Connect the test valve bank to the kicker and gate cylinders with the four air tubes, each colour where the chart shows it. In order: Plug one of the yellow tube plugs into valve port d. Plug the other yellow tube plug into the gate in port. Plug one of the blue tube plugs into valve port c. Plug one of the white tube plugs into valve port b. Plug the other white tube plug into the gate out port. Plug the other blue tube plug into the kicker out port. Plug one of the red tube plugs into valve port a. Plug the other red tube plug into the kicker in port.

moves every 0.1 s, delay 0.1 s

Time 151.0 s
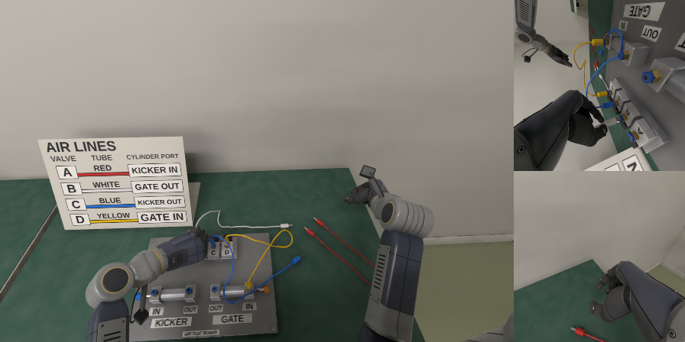C548 R572638345461582543574500568014t515526624i515567626m506544574r490540566l479539559e551638241 L461651317495562579400499494000t515463623i516444625m506456573r490459565l479461558e455632206

L499504499m500500498r500500498l500500498
L499505499i501504499m500500497r500500497
L499506499t501496499m500500497r500500497l500500498
L499507499m500500497l500499498
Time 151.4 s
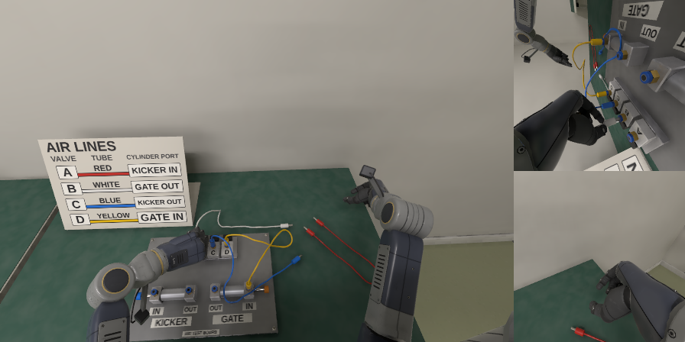C548 R572638345461582543574500568014t515526624i515567626m506544574r490540566l479539559e550638242 L461652318495561579400499494000t514462624i516444625m506456571r490460562l479461556e455632207

Lt501497499r500499498
hold
Lt501498500
Li500503499m500500501r500500501l500500501
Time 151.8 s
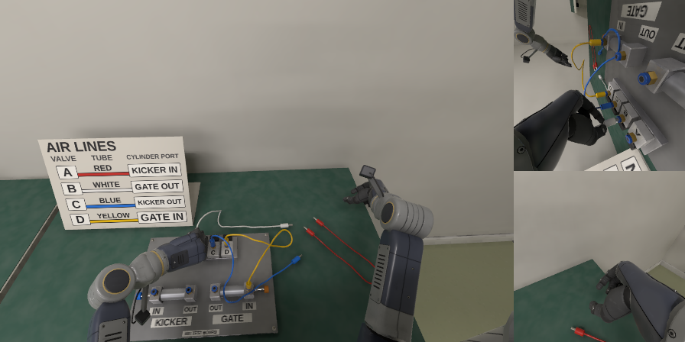C548 R572638345461582543574500568014t515526624i515567626m506544574r490540566l479539559e550638242 L461652317495561579400499494000t514462624i516444625m506456569r490459561l479460555e455632206

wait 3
Lt501499500m500500501r500500501l501501501
Li500502500
Lt501500500m500500502r500500501
Lr500500501l500500501
Lt501499500
Lm500500501r500500501l500500501
Ll500500501
Lr500501501
Lm500500501
hold
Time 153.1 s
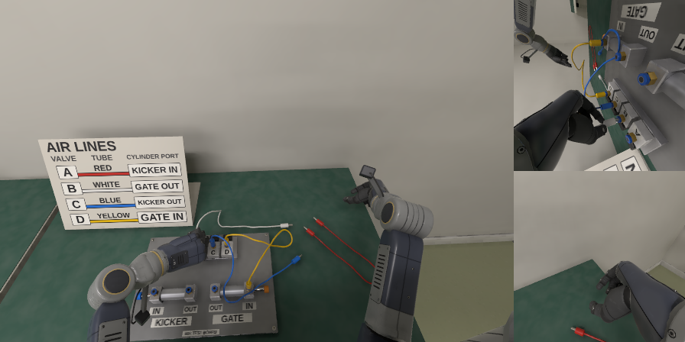C548 R572638345461582543574500568014t515526624i515567626m506544574r490540566l479539559e550638242 L461652317495561579400499494000t514462624i516444626m506456573r490460565l479461558e455632206

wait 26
L499504500
L499505500
L499507500
L498508500
L498509500
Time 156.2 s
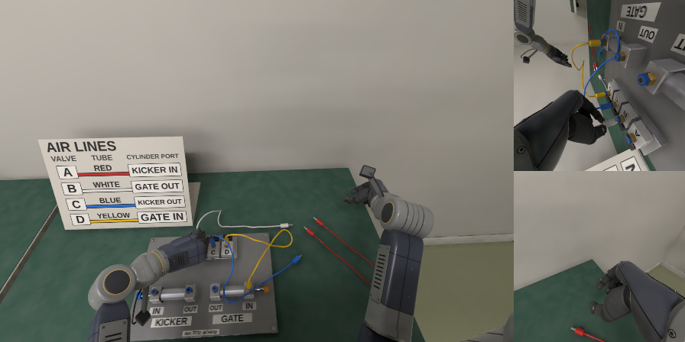C548 R572638345461582543574500568014t515526624i515567626m506544574r490540566l479539559e550638242 L461653317495561579400500494000t513462624i516443626m506456573r490460565l479461558e455632206

L498510500
L498511500
L498509501
L499510501
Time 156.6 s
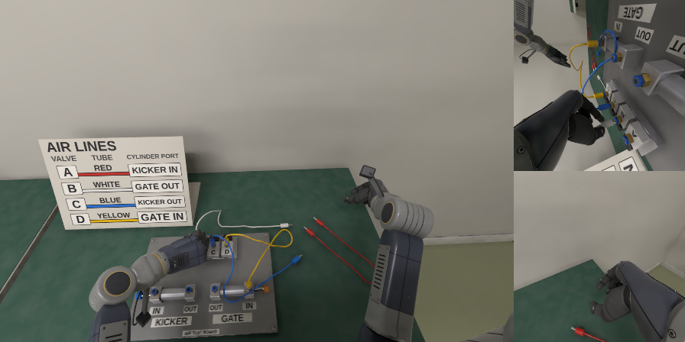C548 R572638345461582543574500568014t515526624i515567626m506544574r490540566l479539559e551638242 L461654317495561579400499494000t508463624i516442627m506456573r490460565l479461558e456632206

L499510501
L499511501
L499511502
L499512502
